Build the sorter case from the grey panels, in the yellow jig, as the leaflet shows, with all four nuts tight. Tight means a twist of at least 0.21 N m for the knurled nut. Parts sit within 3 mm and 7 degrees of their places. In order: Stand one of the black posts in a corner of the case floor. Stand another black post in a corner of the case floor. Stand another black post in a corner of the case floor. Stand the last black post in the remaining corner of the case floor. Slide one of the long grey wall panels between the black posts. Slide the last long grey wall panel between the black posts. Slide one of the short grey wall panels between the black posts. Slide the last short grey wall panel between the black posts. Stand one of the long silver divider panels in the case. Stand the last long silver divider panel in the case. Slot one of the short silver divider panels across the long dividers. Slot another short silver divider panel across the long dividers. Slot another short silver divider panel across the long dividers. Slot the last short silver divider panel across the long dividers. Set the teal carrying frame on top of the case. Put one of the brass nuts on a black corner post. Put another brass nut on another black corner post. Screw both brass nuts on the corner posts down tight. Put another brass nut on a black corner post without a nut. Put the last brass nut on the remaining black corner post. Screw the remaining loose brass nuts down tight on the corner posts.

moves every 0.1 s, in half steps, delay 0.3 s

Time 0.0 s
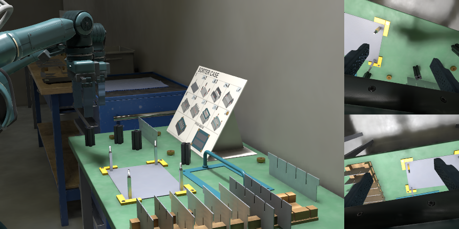C514 R442571550499600500461500592110e394533495 L437581637500600501460500592110e391537695

hold
R500496500 L500496500
R500486500e500486500 L500486500e500486500
R500472500e500470500 L500472500e500470500
R500460500e500460500 L500460500e500460500
R500450500e500454503 L500450500e499456499
R500450500e500454503 L500450500e499456499
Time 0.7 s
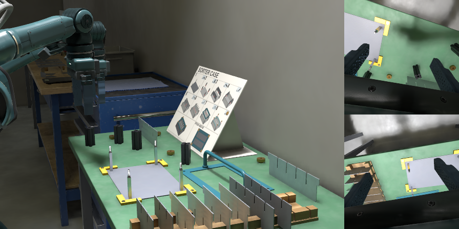C514 R442568550499600500461500592110e394531495 L437579637500600501460500592110e390536694

R500458500e500458500 L500458500e500460500
R500458500e500458500 L500458500e500458500
R500458500e500458500 L500458500e500458500
R500458500e500458500 L500458500e500458500
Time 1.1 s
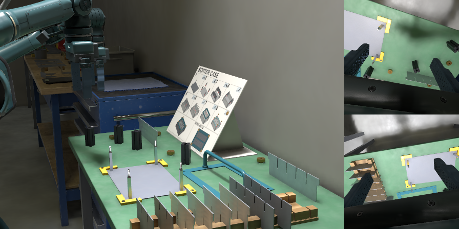C514 R442559550499600500461500592110e394522495 L437570637500600501460500592110e390527694

R500462500e500460500 L500462500e500460500
R500462500e500460500 L500462500e500460500
R500460500e500460500 L500460500e500460500
R500460500e500460500 L500460500e500460500
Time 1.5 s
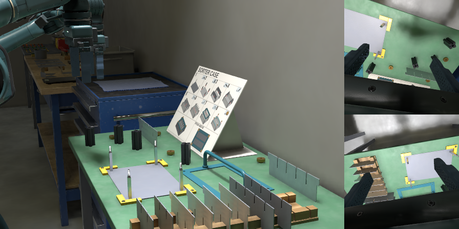C514 R442549550499600500461500592110e394512495 L437559637500600501460500592110e390517694

R500462500e500462500 L500460500e500460500
R500468500e501464499 L500466500e501464501
R500478500e502474496 L500480500e503472503
hold
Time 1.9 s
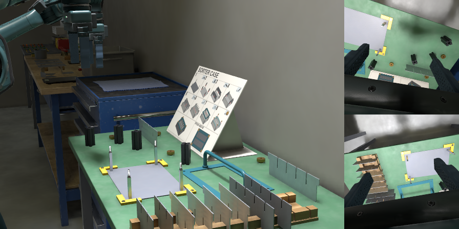C514 R442540550499600500461500592110e394504495 L437551637500600501460500592110e390509694

L500500500
hold
hold
hold
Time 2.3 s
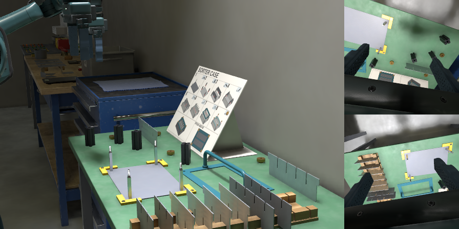C514 R442536550499600500461500592110e394498495 L437547637500600501460500592110e391503695

hold
L503500500500502497500
L510500499500504494500
L520500501499506490500
L528502502498510486500
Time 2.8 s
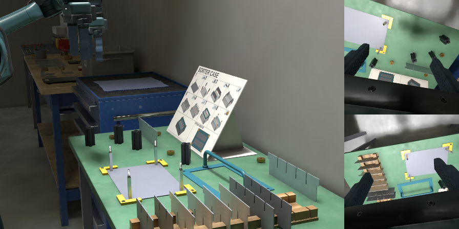C514 R442536550499600500461500592110e394498495 L437547637501600501460500592110e391503695

L534500502497514481500
L542498502497518476500
L551494503499522469500
L559490503502526463500
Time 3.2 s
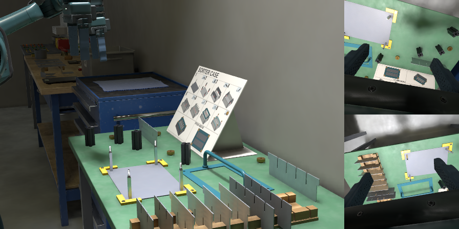C514 R442536550499600500461500592110e394498495 L441547637508600500465503594110e390503695

L566484502504530459500
L569478502505534455500
L572468502510536451500e496520522
L575458503513540445500
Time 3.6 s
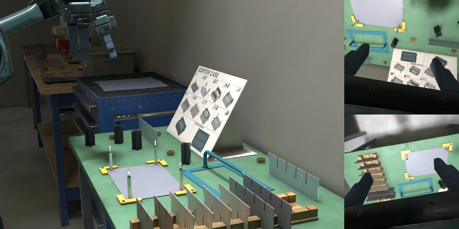C514 R442536550499600500461500592110e394498495 L454546638533594496486509599110e390505698

L574448501517542441500
L568436498523542436500e492516524
L560426495528544432500e492522526
L547420493532546428500e490522528
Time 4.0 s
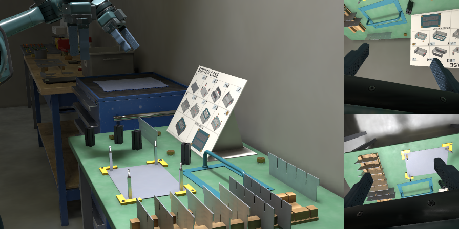C514 R442536550499600500461500592110e394498495 L470538638563576488517500598110e389508702

L532414488538546426500e487518528
L515414481544544423500e487522528
L497416476548544419500e486524529
L476428470551544419500e484526530
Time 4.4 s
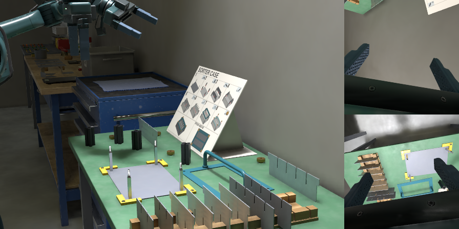C514 R442536550499600500461500592110e394498495 L481522637588541475540463584110e387512707

L455442465557546419500e481528533
L437462460561544418500e481528530
L422484458564544418500
L412512458567544421500
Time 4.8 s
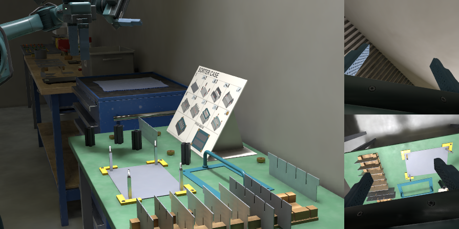C514 R442536550499600500461500592110e394498495 L479505631588500452526416547110e384516713

L406538464568544423500
L402564472571544426500
L400588482573546429500e478520523
L405608499572546433500e475528526
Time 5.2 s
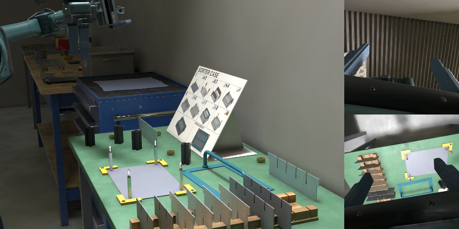C514 R442536550499600500461500592110e394498495 L461504622560486422476403498110e380522720

L411624515573546437500e476524521
L422632533572546443500e476516519
L432636547572544449500e478516517
L441634566570544456500e476520519
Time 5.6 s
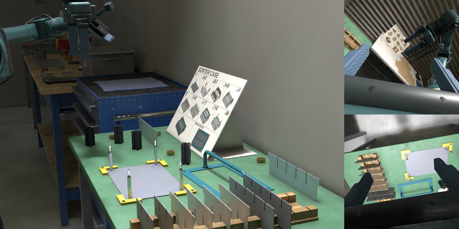C514 R442536550499600500461500592110e394498495 L440524619528511405426440471110e374527725

L450628579569542463500e476514516
L458618588567540470500e479516516
L466602597564538475500e481512512
Re499498499 L472588600561536481500e481506512
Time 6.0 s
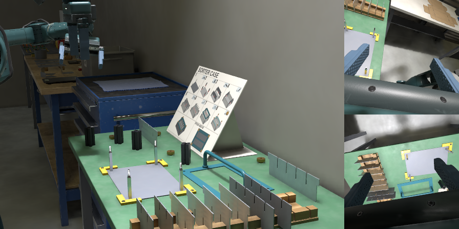C514 R442536550499600500461500592110e394498495 L427550629511549413404483478110e369531730

L475578603557532486500e482510510
Re499500501 L479560599552528489500e484508509
L482548594547524493500e483508508
L484538584544520495500e487506506
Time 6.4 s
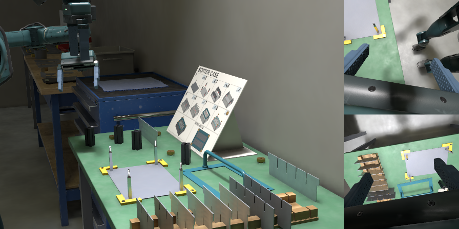C514 R442536550499600500461500592110e394498495 L419575653503585448401508508110e364534733

L486528574538518498500e487506506
L488520565531514499500e488506505
L490514555527510500500e494500503
L491510543521508503500e493504504
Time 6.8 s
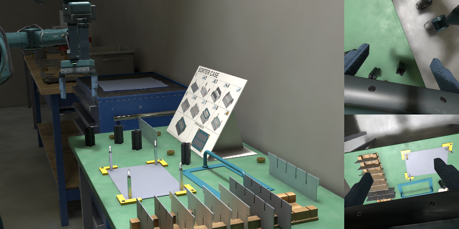C514 R442536550499600500461500592110e394498495 L415585673501598479404507529110e359536735

L496504531514506501500
L498504518508504500500
L498502507506502500500
hold
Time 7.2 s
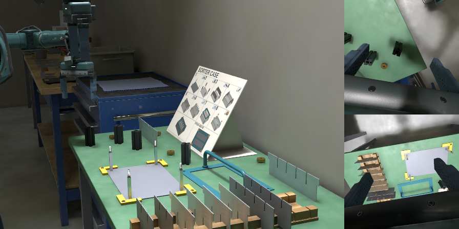C514 R442536550499600500461500592110e394498495 L413587684500600497407501537110e357537736

hold
hold
hold
R501502499500502500500
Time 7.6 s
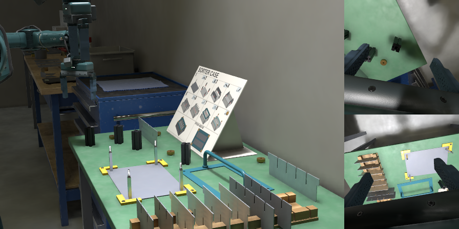C514 R442536550499600500461500592110e395498494 L412588686500600500408500538110e357537736

R503506495503506500500
R502510490506512500500
R504516486507518502500
R506522486508524503500
R508528488510528505500
R509532489512530505500
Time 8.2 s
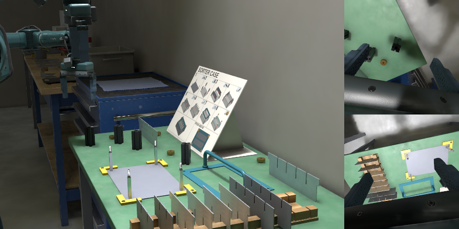C514 R443537549499600502465498594110e394500493 L412588686500600500408500538110e357537736

R510538493514532506500
R511544501512534508500e511556488
R512548511511534512500e522564491
R513550521511532512500e527564497
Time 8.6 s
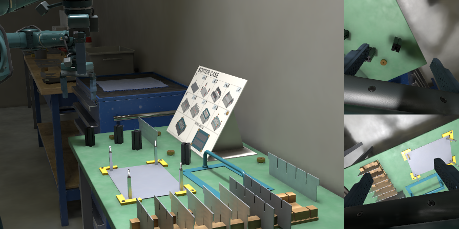C514 R444543546497599510485490598110e394509489 L412588686500600500408500538110e357537736

R514552530509530513500e535564503
R515548543506528513500e543560512
R514544555504526513500e551556521
R512540562501522513500
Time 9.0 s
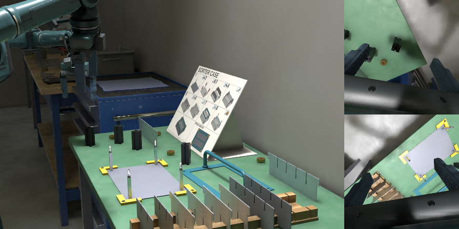C514 R447554548493598520511481597110e398522488 L412588685500600500408500538110e357537736

R511536566498520510500e560544534
R509530570493518507500e556510536
R508520568490516504500e555494537
R505518565487514501500e554494543
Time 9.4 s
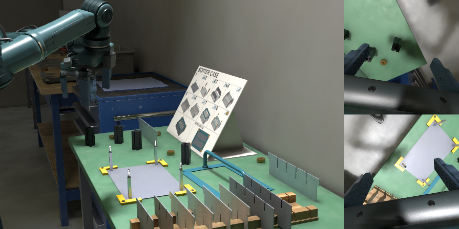C514 R450563559488596525532480593110e410536492 L412588685500600500408500538110e357537736

R505514560487514498500e551490545
R503510554486512496500e546484542 L500500500
R503506545486512494500e540480542
R505502539485510492500e535476539 Le500496500
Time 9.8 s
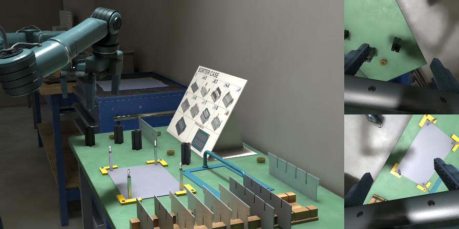C514 R451569574487597519544489589110e422537501 L412588685500600500408500538110e357537736

R504502531486510491500e528474537
R504500523489510491500e521480529
R505498517490506492500e516478524
R504500513493504495500e512480519
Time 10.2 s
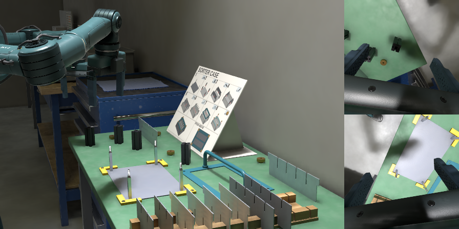C514 R452570584493599508551497586110e431533511 L412588685500600500408500538110e357537736

R501500507496504496500
hold
R500500500
hold
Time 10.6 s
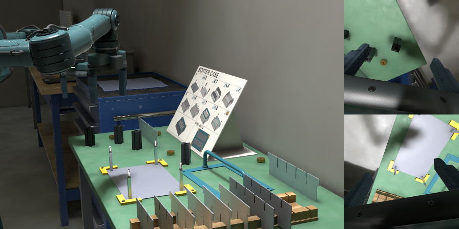C514 R453570589499600501556500583110e435528516 L412588686500600500408500538110e357537736

hold
B501499500
B503495501
B506490503
B510484505
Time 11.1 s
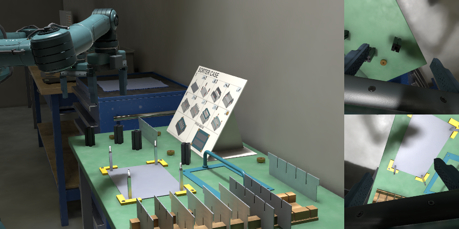C514 R453570589500600500557500582110e435528517 L412588685500600500408500538110e357537736

B514479506
B516474508
B518471509
B520468509
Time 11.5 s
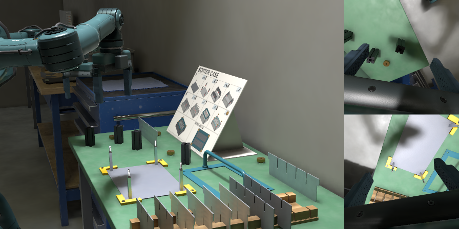C514 R458570587500600500556500583110e440528515 L416588683500600500407500537110e360537733

B521466510
B522465510
B523465511
B523465511
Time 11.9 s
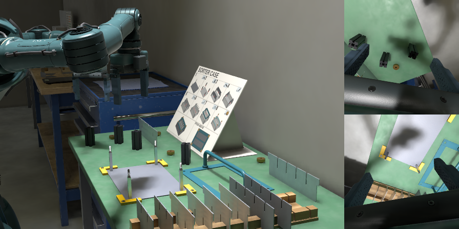C514 R470570582500600500554500584110e454528509 L425588677500600500406500535110e369537726

B522466510
B520468509
B518471508
B516474508
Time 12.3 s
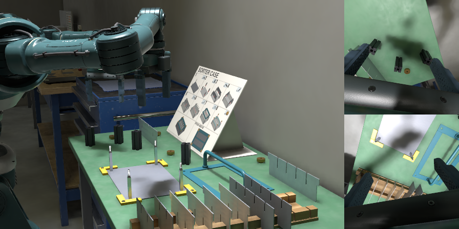C514 R488570575500600500551500586110e473528503 L440588669500600500405500531110e380537716

B514478507
B510483505
B507489503
B504494502
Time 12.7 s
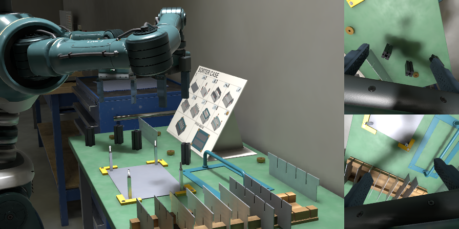C514 R501570571500600500548500587110e488528498 L451588663500600500404500529110e390537709

hold
hold
hold
hold
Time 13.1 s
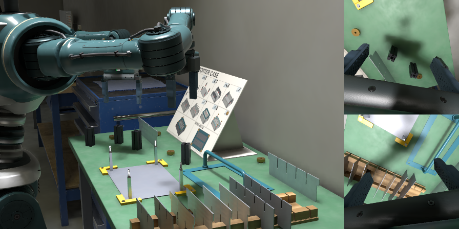C514 R505570569500600500548500588110e495528496 L454588661500600500404500528110e394537706

hold
L508518515500506500460
L515538529500512500460
L522556539500516500460
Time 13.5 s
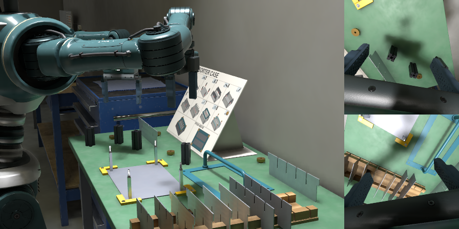C514 R505570569500600500548500588110e495528496 L454588661500600500404500528110e394537706

L526564547501520499460
L529570550501522499460
L527566548501520499466
L523554541501516499500
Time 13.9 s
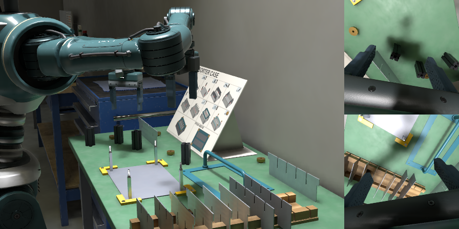C514 R505570569500600500548500588110e495528496 L458597668500600500407500537084e393540706

L517540531499512499500
L509520516
L501506504501502499500
hold
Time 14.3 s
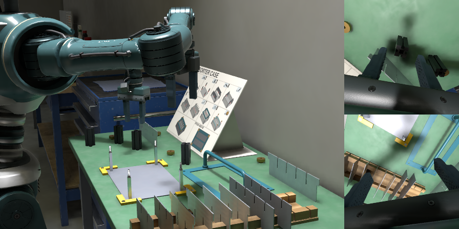C514 R505570569500600500548500588110e495528496 L463610677500600501413500550048e394545705

hold
L500514500
L500530500
L497540500500500503500
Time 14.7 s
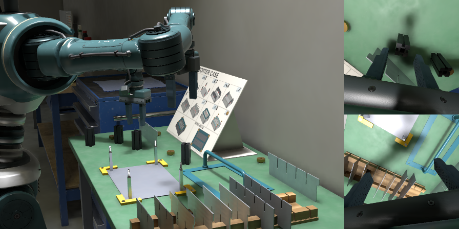C514 R505570569500600500548500588110e495528496 L464612679501600501414500552046e394546704

L497540500500500503494
L500536500
L500528500
L500516500
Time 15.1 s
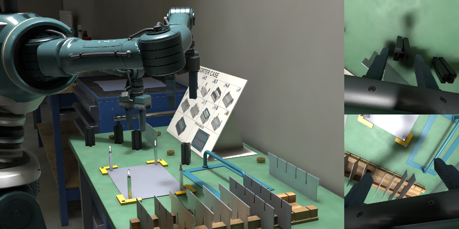C514 R505570569500600500548500588110e495528496 L463618679500600501414499552046e395548704

hold
hold
L500500500500500500460
hold
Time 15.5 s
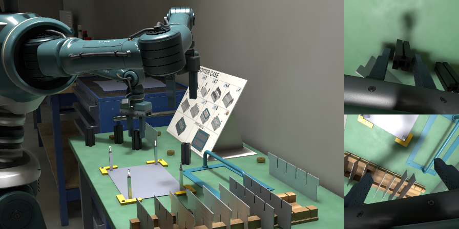C514 R505570569500600500548500588110e495528496 L464623679500600501414499552040e395551703

hold
hold
hold
hold
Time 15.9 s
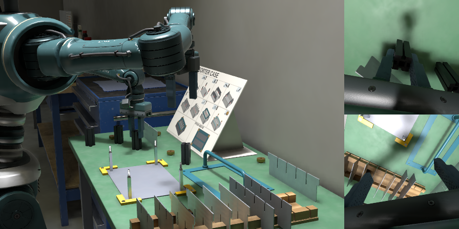C514 R505570569500600500548500588110e495528496 L464623679500600501414499552026e395551703

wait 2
L500484500
L502470496
L511458479499490499500
L518452460500478500500
L524458443500470500500
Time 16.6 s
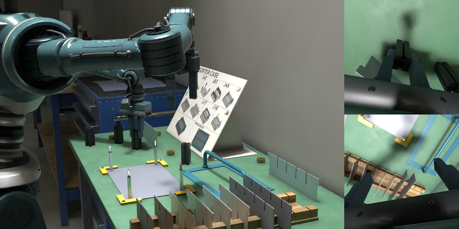C514 R505570569500600500548500588110e495528496 L463622679499600501414499552026e395550703

L528468432500466500500
L529470431500464500500
L529468431500462500500e551490476
L531468429499462499500
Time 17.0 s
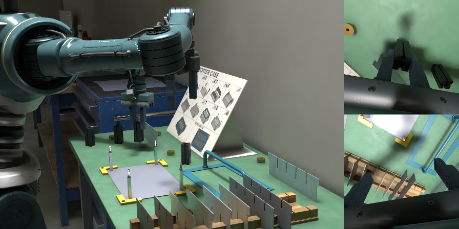C514 R505570569500600500548500588110e495528496 L467613671500600500408500539026e400548702

L531468432499462499500
L529470434500462500500
L528470432500464500500
L528472432500464500500
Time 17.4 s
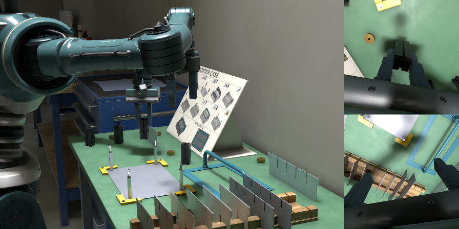C514 R505570569500600500548500588110e495528496 L473606656500600501401500512026e411547696

L525476435500464500500
L520486447499470499500
L513494461499478499500
L508498479500488500500
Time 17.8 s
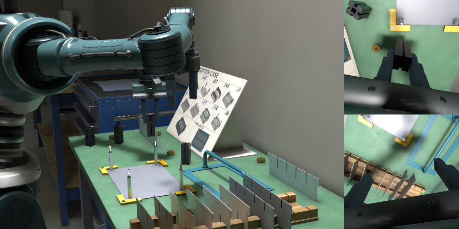C514 R505570569500600500548500588110e495528496 L480600641500600501401500484026e422546688

hold
hold
hold
hold
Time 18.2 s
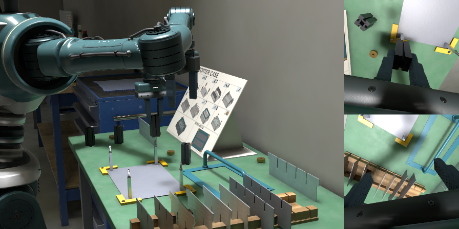C514 R505570569500600500548500588110e495528496 L483598632500600501406501467026e428545683

L500512500
L500522500
L499524499
L499520499
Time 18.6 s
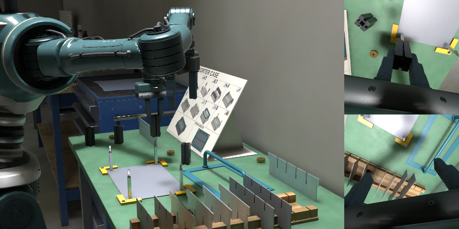C514 R505570569500600500548500588110e495528496 L483598632500600501406501467026e428545683

L500526500
L501534501
L500540500
L500542500
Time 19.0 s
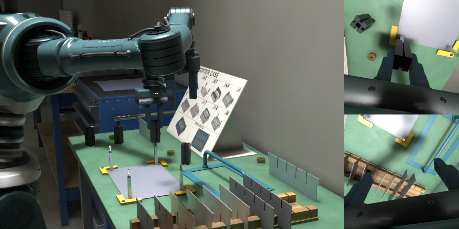C514 R505570569500600500548500588110e495528496 L483604632501600501406501467026e427548682

L500542500
L500542500
L500540500
L500538500
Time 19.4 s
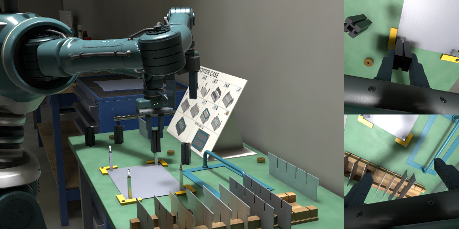C514 R505570569500600500548500588110e495528496 L483613632500600501406501467026e427552681

L500528500
L500518500
L500510500
hold
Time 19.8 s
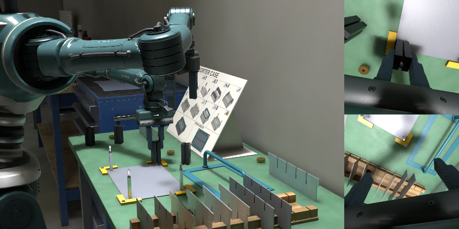C514 R505570569500600500548500588110e495528496 L483621632500600501406500467026e427556680

hold
L500502500500498500514
hold
hold
hold
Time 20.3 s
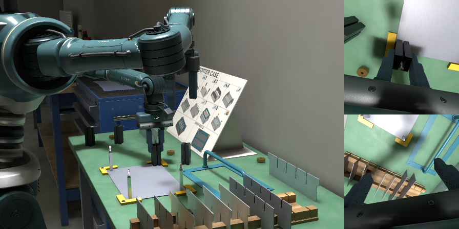C514 R505570569500600500548500588110e495528496 L483623632500600501406501467026e426557680

R500502503500500500460
R500514521500498500460
R502528544500494500460 L500494500
R502540565500492500460 L500464500
